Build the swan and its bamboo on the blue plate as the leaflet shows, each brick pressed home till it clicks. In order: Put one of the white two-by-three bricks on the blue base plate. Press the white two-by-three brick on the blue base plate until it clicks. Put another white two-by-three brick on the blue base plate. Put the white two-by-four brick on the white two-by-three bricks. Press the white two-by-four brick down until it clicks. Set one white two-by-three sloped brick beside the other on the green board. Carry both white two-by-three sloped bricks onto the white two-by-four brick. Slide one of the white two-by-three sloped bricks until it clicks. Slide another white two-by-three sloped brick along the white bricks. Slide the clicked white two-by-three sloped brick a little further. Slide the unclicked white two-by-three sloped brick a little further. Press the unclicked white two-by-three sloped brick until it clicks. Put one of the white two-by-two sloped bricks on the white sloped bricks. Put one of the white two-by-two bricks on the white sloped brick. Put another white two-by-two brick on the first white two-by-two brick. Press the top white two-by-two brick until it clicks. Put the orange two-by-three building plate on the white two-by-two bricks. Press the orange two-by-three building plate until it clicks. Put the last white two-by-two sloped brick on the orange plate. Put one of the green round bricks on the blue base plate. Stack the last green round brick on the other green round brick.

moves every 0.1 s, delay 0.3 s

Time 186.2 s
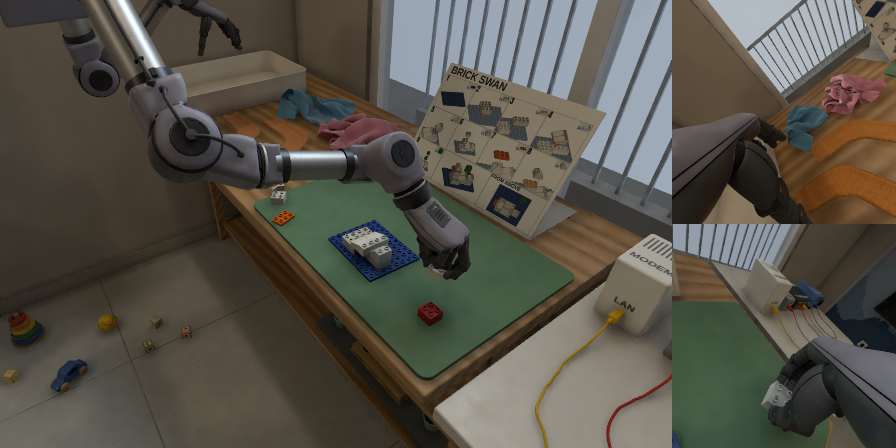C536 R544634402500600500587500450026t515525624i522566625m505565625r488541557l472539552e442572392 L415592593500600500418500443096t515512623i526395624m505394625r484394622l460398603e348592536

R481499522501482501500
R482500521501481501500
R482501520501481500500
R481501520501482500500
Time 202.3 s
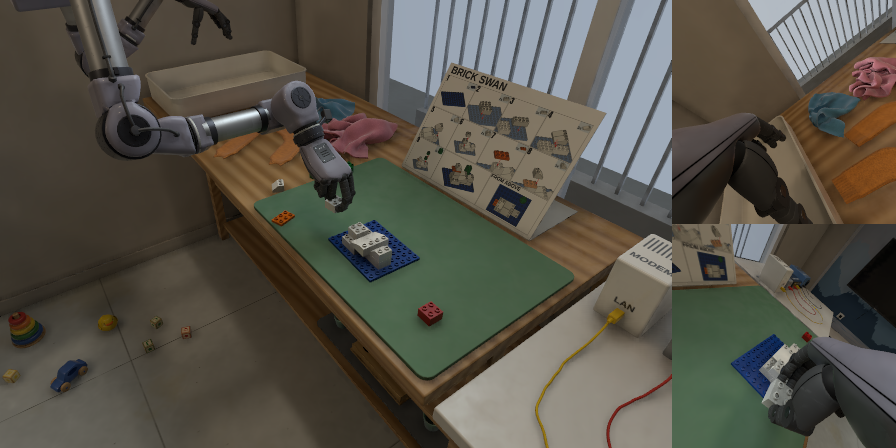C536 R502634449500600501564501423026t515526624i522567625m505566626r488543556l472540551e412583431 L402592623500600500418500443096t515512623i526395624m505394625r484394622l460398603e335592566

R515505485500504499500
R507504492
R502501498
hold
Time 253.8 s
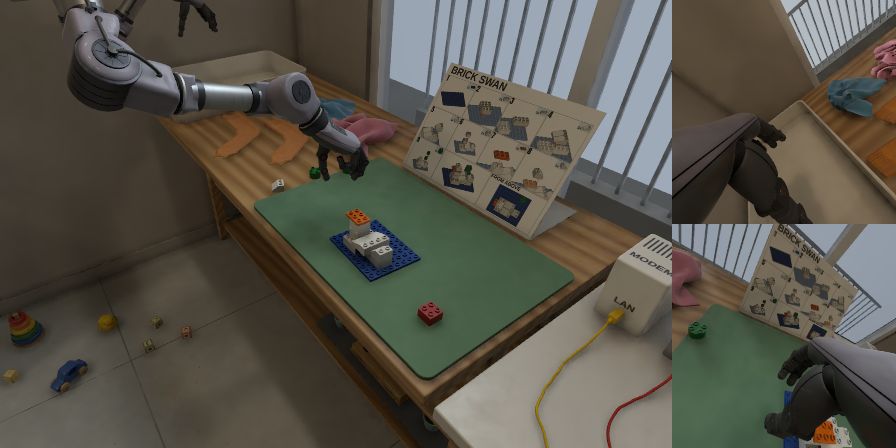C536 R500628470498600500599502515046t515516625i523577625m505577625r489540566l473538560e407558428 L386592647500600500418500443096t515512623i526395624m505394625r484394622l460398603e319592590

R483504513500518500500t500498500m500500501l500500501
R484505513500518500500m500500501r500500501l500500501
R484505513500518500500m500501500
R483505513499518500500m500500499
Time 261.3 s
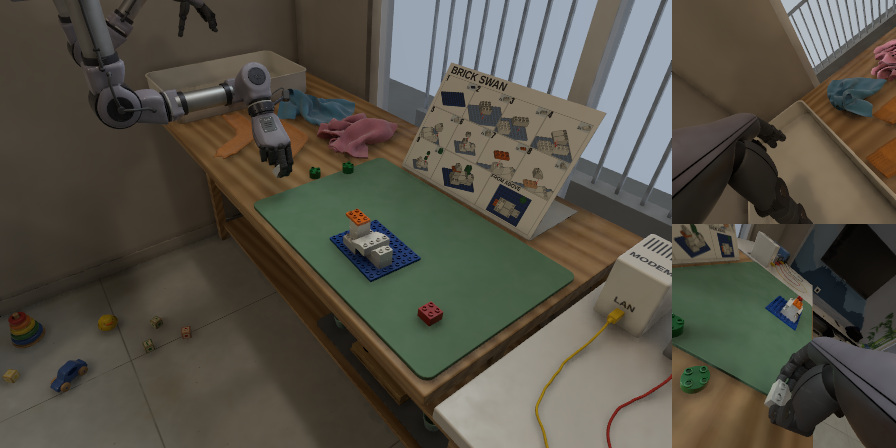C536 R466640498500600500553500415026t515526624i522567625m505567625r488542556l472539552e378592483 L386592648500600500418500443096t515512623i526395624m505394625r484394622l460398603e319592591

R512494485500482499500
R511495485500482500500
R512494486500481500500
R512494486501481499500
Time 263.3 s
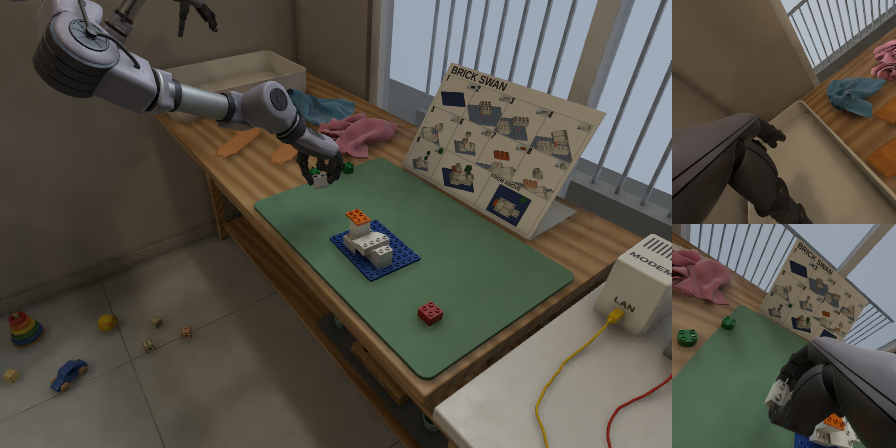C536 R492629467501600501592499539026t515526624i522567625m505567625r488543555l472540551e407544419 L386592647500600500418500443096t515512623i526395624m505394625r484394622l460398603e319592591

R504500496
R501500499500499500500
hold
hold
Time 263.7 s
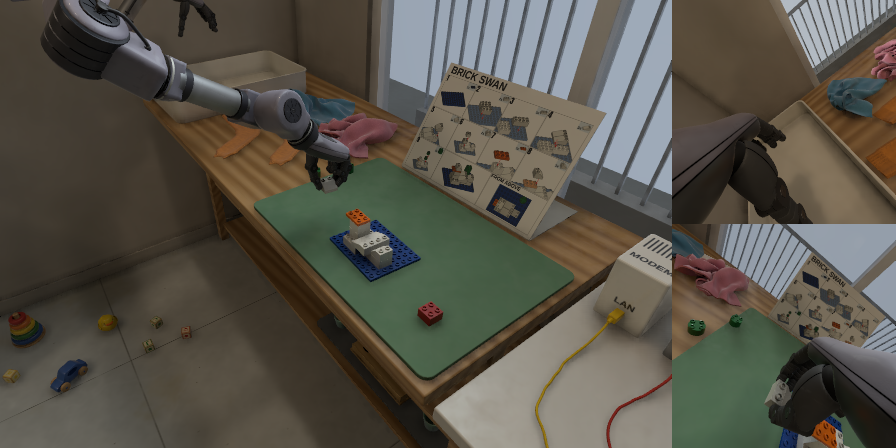C536 R495629463501600501585499553026t515526624i522567625m505567625r488543555l472540551e412540418 L386592647500600500418500443096t515512623i526395624m505394625r484394622l460398603e319592590

R500500500500500500500 B500499500
B500490500
B500475500
B500460500
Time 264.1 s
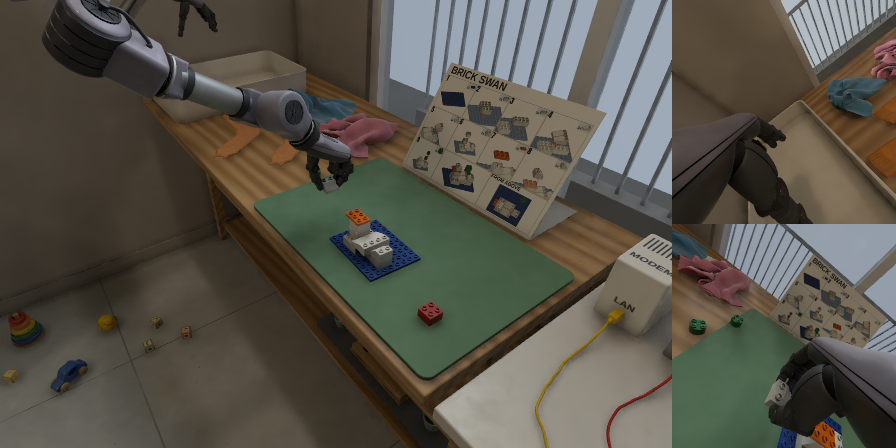C536 R495629463501600501585499553026t515526624i522567625m505567625r488543555l472540551e412540418 L386592647500600500418500443096t515512623i526395624m505394625r484394622l460398603e319592590

B500451500
B500450500
B500457500
B500470500
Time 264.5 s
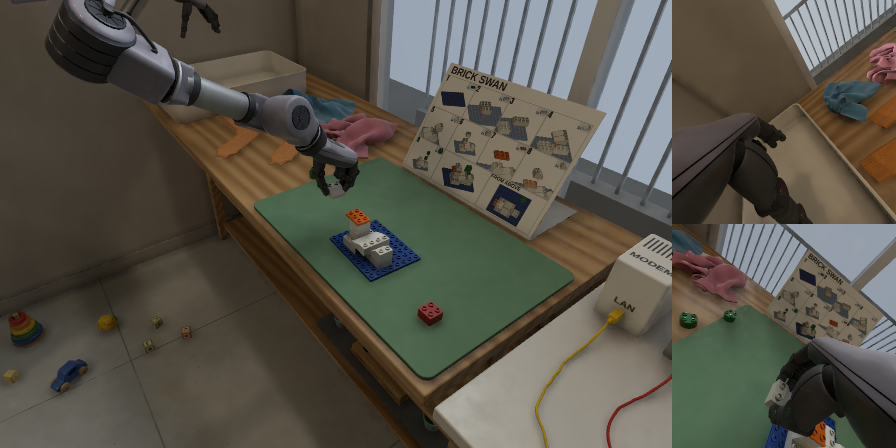C536 R502629453501600501585499553026t515526624i522567625m505567625r488543555l472540551e420540406 L392592638500600500418500443096t515512623i526395624m505394625r484394622l460398603e327592578

R499501501 B500488500
hold
hold
hold
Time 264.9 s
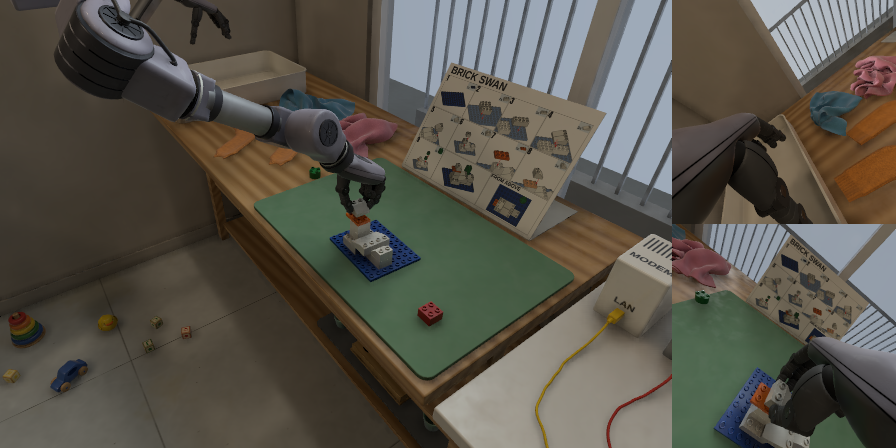C536 R512629439501600501585499553026t515526624i522567625m505567625r488543555l472540551e428540395 L402592623500600500418500443096t515512623i526395624m505394625r484394622l460398603e335592567

hold
hold
hold
hold
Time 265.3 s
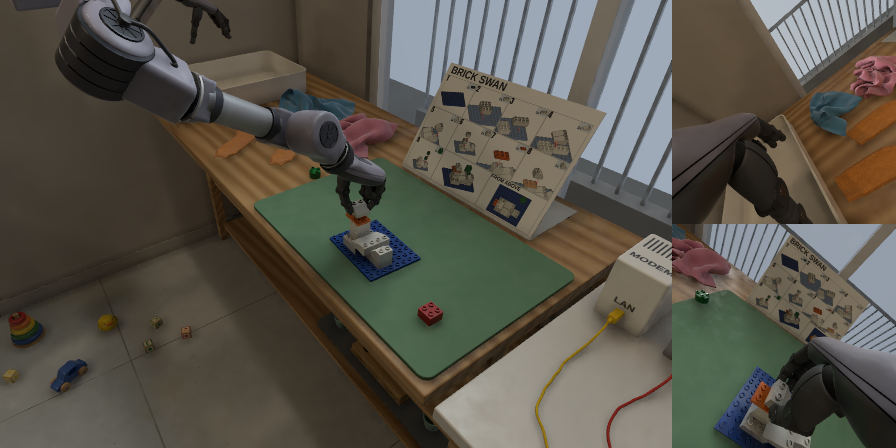C536 R511629440501600501585499553026t515526624i522567625m505567625r488543555l472540551e427540395 L401592624500600500418500443096t515512623i526395624m505394625r484394622l460398603e334592568

hold
R500501500
R500502500
R501503501
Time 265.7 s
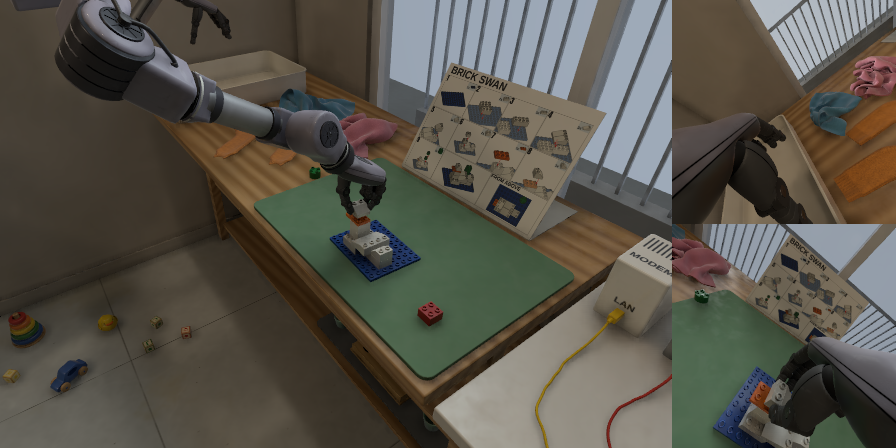C536 R511629440501600501585499553026t515526624i522567625m505567625r488543555l472540551e427540395 L401592624500600500418500443096t515512623i526395624m505394625r484394622l460398603e334592567

R501503501501499500500t503521494
R501504501
R501505500
R500505500
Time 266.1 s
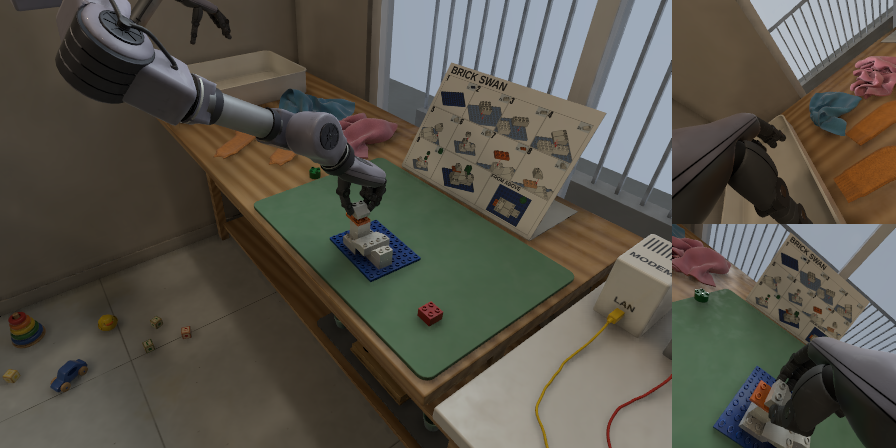C536 R511630440501600501585499553026t515526624i522567625m505567625r488543555l472540551e427542396 L401592624500600500418500443096t515512623i526395624m505394625r484394622l460398603e335592567

R500504500
R500503499
R500503500
hold
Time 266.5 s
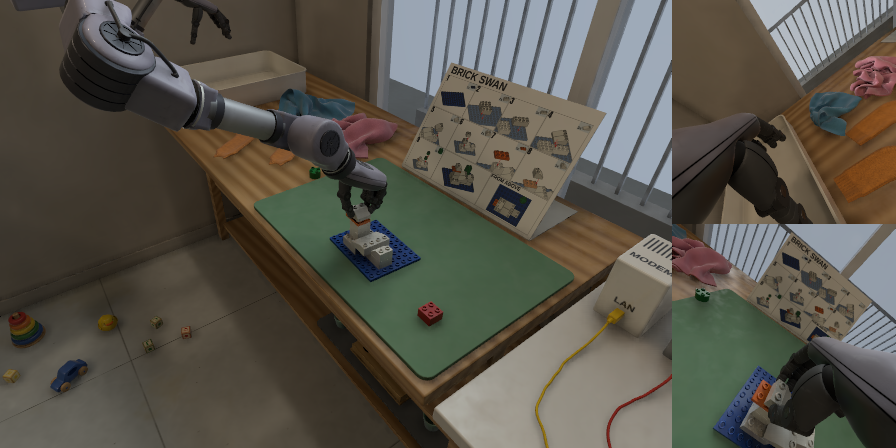C536 R512632440501600502584498554026t516526624i522567625m505567625r488543555l472540551e426545397 L401592624500600500418500443096t515512623i526395624m505394625r484394622l460398603e335592567

hold
hold
Rt504533488i499484495m500484494r500500501
Rt505542481i498479493m500480491
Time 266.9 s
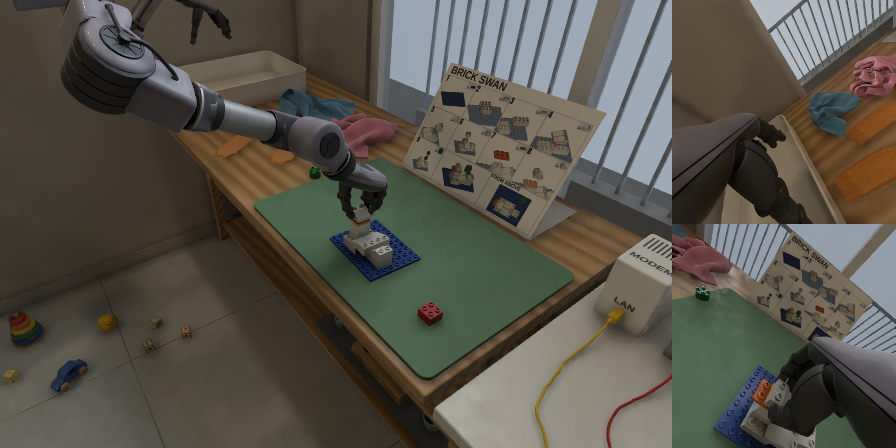C536 R512632440500600502584499554025t516526624i522567625m505566625r488543556l472540551e426545397 L401592624500600500418500443096t515512623i526395624m505394625r484394622l460398603e334592567

R499503499t505543480i498479492
R499505500t506544479i498478492m500479490
R499506500
R499505500t506543479r500500499
R498505499
R498506500
R498507500
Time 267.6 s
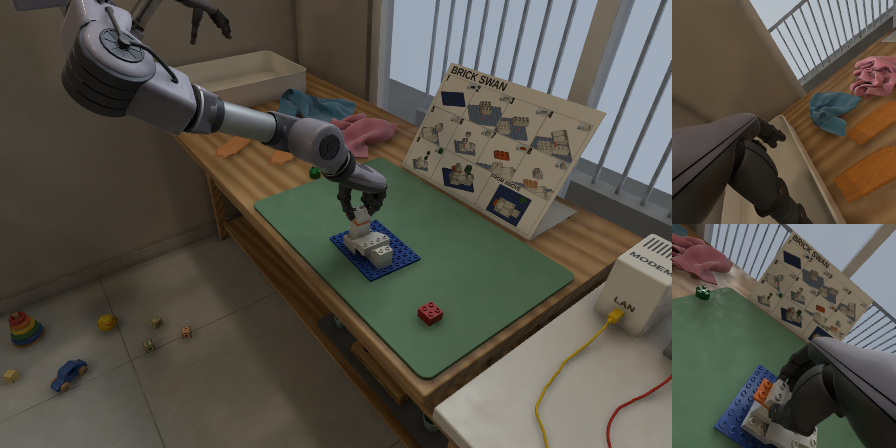C536 R512633440501600502584498554025t515526624i522567625m505566625r488543556l472540551e425546398 L402592624500600500418500443096t515512623i526395624m505394625r484394622l460398603e334592567

R498508499
R497509499
R497510500
hold
hold
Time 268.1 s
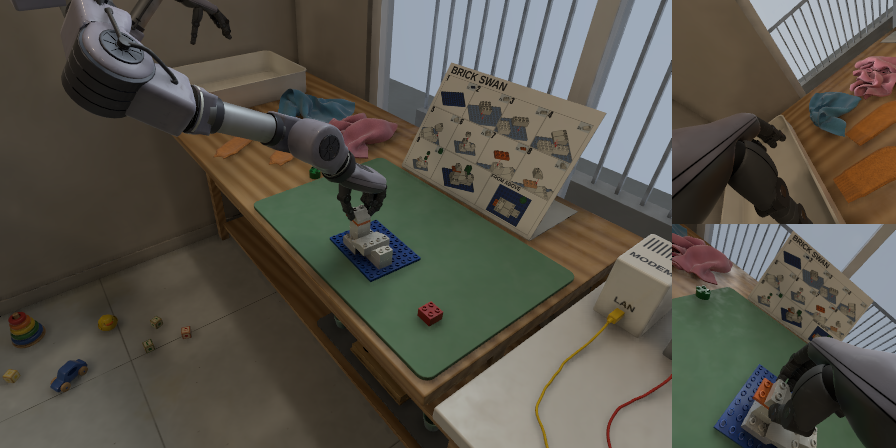C536 R512633440501600502584498554025t516526624i522566625m505566624r488543555l472540551e425547398 L402592624500600500418500443096t515512623i526395624m505394625r484394622l460398603e334592567

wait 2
R497507499
R497505499
R498502500
R498500500
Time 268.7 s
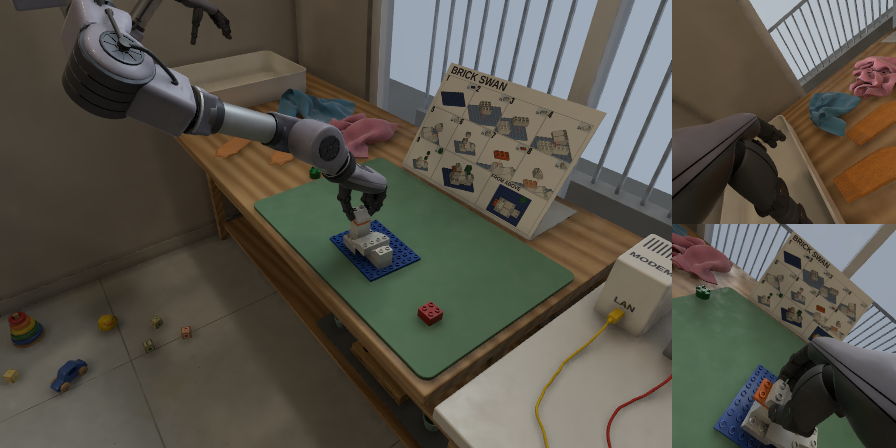C536 R512633440501600502584498554025t515526624i522566625m505565624r488543555l472540551e425547398 L402592624500600500418500443096t515512623i526395624m505394625r484394622l460398603e334592567

hold
R499501500
hold
hold
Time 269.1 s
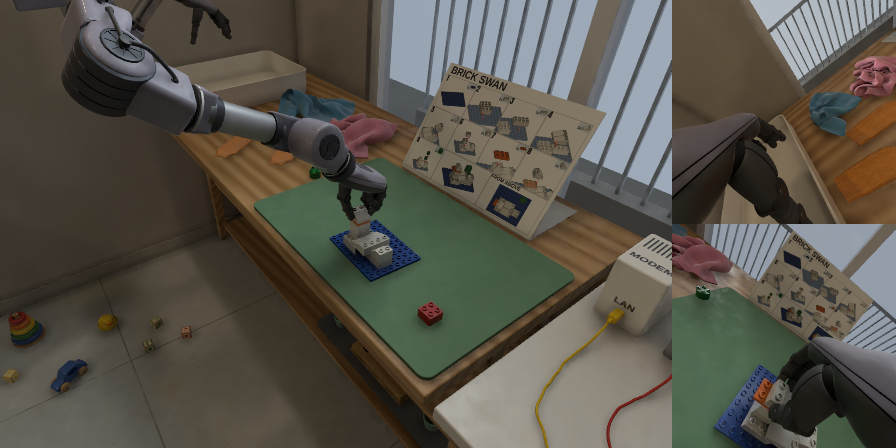C536 R511633440501600502584499554025t515526624i522566625m505566625r488543555l472540551e425546398 L402592624500600500418500443096t515512623i526395624m505394625r484394622l460398603e335592567

Rt502524493i499489497m500489496
Rt500499500i500499500m500499500
Ri500501500m500501500
hold
Rt500500499i500501500m500501500
hold
Rt500496500i500504500m500504500r500500501
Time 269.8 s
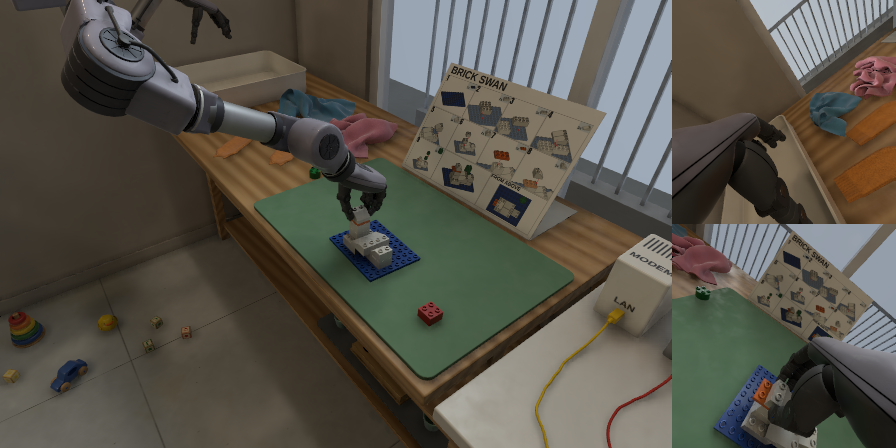C536 R511633440501600502584498554029t515524624i522568625m505568625r488543555l472540551e425546398 L402592624500600500418500443096t515512623i526395624m505394625r484394622l460398603e335592567

Rt500491501i501509500m500509500r500498505l500499504
Ri501511500m500511500r500497506
Rt500495500i501506500m500506500r500497507l500499504
Rt500499500i500501500m500501500r500499506l500499504
Ri500498500l500499504
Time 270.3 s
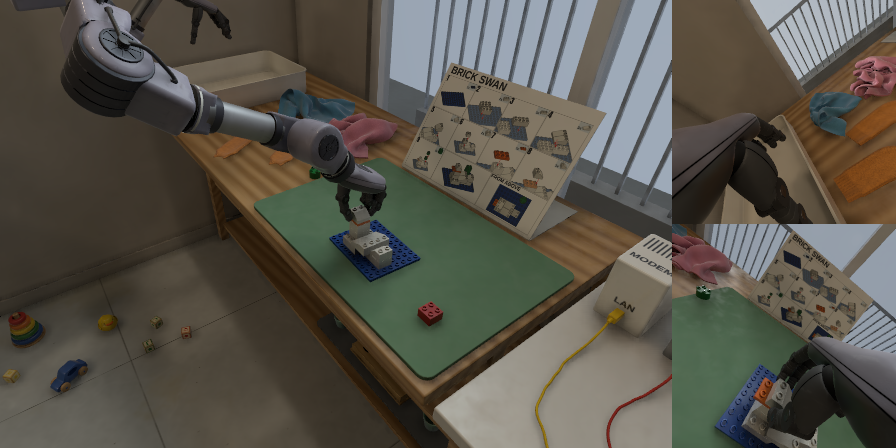C536 R511633440500600502584499554041t515518624i523575625m505574625r488541558l472539553e425546398 L401592624500600500418500443096t515512623i526395624m505394625r484394622l460398603e335592567

hold
R500499500l500499502
R500497500r500500501
R500494499
